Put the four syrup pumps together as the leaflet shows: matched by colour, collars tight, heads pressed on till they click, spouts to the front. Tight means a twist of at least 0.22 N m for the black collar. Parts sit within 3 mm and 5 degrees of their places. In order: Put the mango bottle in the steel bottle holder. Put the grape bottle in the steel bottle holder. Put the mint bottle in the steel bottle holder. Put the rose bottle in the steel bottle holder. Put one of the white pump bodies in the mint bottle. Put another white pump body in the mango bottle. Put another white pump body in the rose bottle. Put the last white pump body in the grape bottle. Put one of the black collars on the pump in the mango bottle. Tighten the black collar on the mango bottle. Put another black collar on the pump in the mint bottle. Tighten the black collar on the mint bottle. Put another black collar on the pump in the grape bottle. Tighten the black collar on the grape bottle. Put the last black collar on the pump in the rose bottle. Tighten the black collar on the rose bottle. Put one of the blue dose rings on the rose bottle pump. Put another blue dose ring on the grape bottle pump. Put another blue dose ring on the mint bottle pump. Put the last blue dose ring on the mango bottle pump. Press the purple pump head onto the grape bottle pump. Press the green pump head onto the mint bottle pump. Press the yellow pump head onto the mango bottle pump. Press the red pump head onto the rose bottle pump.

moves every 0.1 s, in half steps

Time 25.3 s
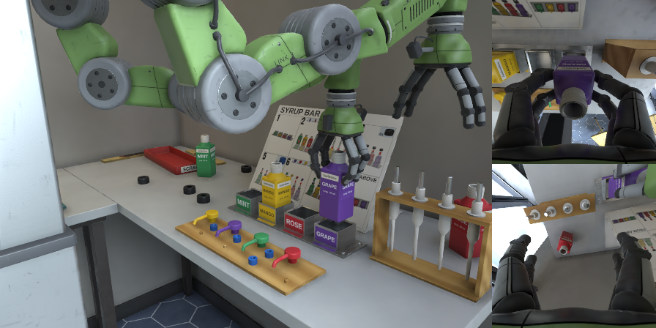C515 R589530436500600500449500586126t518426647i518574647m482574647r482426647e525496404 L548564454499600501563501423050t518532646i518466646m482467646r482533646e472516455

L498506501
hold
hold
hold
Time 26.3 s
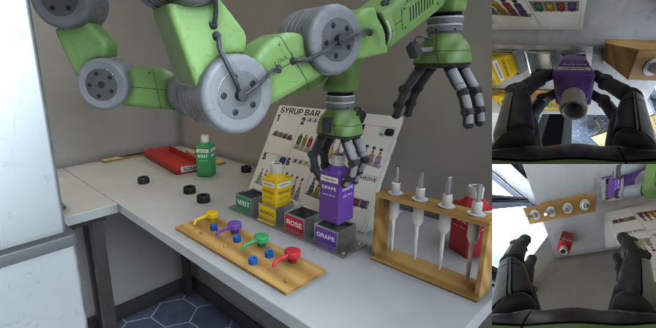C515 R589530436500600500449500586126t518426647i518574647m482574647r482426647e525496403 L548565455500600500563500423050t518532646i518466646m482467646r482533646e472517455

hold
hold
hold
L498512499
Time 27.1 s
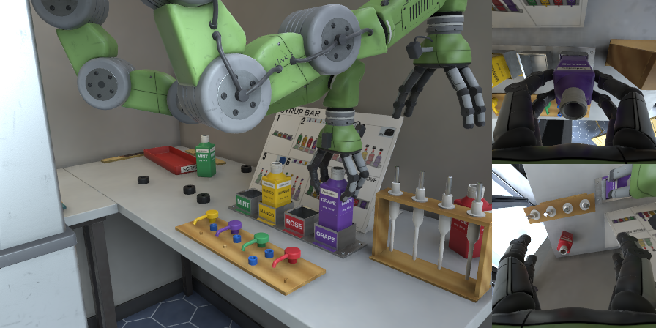C515 R589530436500600500449500586126t518426647i518574647m482574647r482426647e525496403 L548574454499600500563501423050t518532646i518466646m482467646r482533646e471520455

L498542501
L498526501
hold
hold
Lt500487497i500521495m500521495r500480495
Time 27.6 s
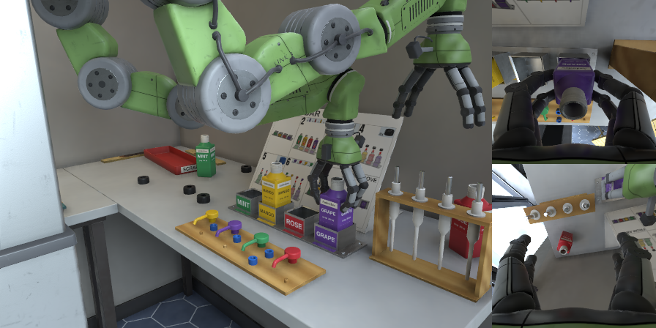C515 R589530436500600500449500586126t518426647i518574647m482574647r482426647e525496403 L548579455500600500563500423050t518532646i518466646m482467646r482533646e471523455

L496496501t500495499i500507499m500507499r500493499
Lt500501500i500499500m500499500r500501500
Lt500501500r500501500
L498498499t500502500i500498500m500498500r500501500
Lt500502500i500498500m500498500r500502500
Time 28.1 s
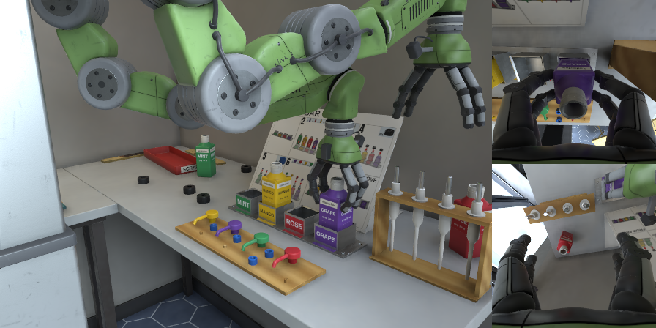C515 R589530436500600500449500586126t518426647i518574647m482574647r482426647e525496403 L548579455500600500563500423054t518535646i518464646m482464646r482535646e471523455

Lt500506500i500495500m500495500r500505500
Lt500509500i500491500m500491500r500510500
Lt500508500
Li500495500
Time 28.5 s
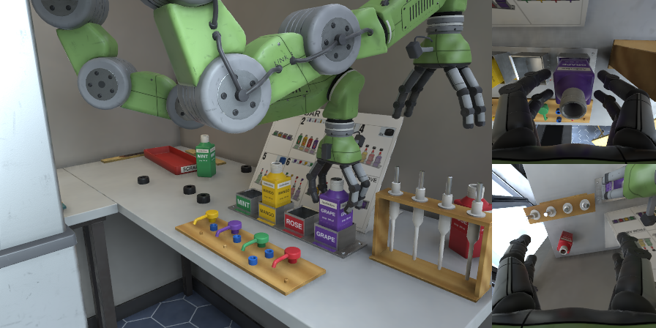C515 R589530436500600500449500586126t518426647i518574647m482574647r482426647e525496403 L548579454500600500563500423071t518544646i518456646m482456646r482544646e471523455

hold
L498494501t500502500i500498500m500498500r500502500
L498472501t500504500i500497500m500497500r500503500
L496448501i500497500
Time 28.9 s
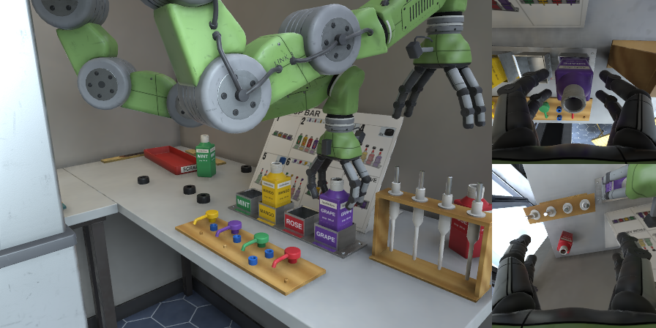C515 R589530436500600500449500586126t518426647i518574647m482574647r482426647e525496403 L548575455500600500563500423077t518547646i518454646m482454646r482546646e471522455

L496432499
L496428501
L487442515500494500500
L478462533500486500500
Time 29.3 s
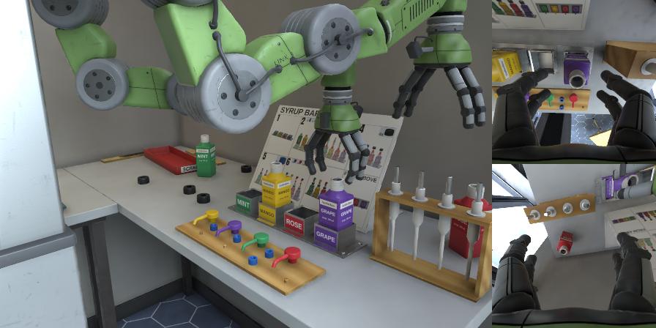C515 R589530436500600500449500586126t518426647i518574647m482574647r482426647e525496403 L546562457501600500566500425079t518548646i518453646m482453646r482547646e471516456

L461472562499478502500
L446472584499468502500
L438476597499462502500
L435478602499458502500
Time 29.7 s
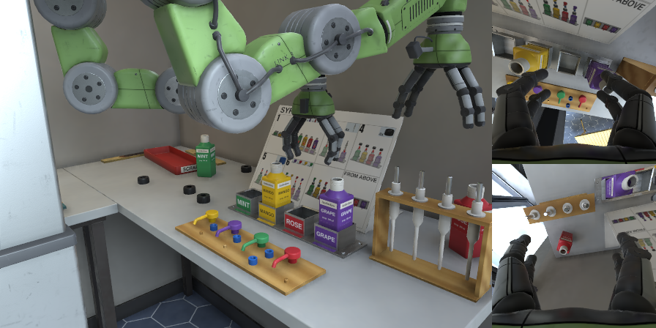C515 R589530436500600500449500586126t518426647i518574647m482574647r482426647e525495403 L537557472501600500580499440079t518548646i518453646m482453646r482547646e463516462

L434482604501456502500
L434486606501456502500
L434492606501456502500
L434494606501454502500
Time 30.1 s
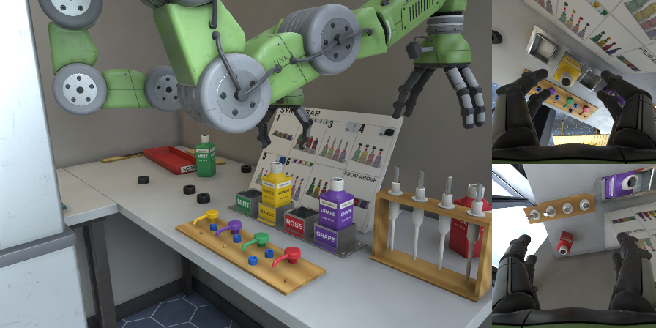C515 R589530436500600500449500586126t518426647i518574647m482574647r482426647e525496403 L522554498500600500596499473079t518548646i518453646m482453646r482547646e454516470

L434496604501454502500
L434496606502454501500
L434498604502454501500
L436498604500452500500
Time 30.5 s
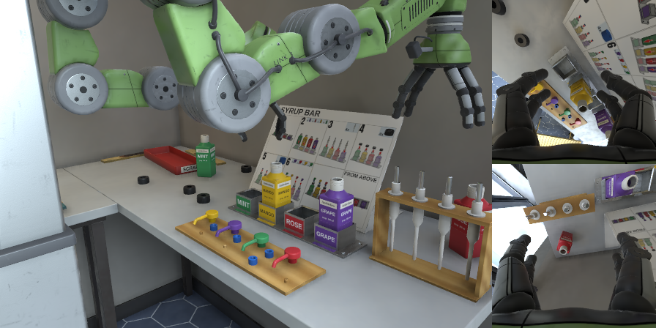C515 R589530436500600500449500586126t518426647i518574647m482574647r482426647e525496403 L508553521500600500600500508079t518548646i518453646m482453646r482547646e449516478

L436498604500452500500
L434500604501454502500
L434500604501454502500
L436500604502454501500
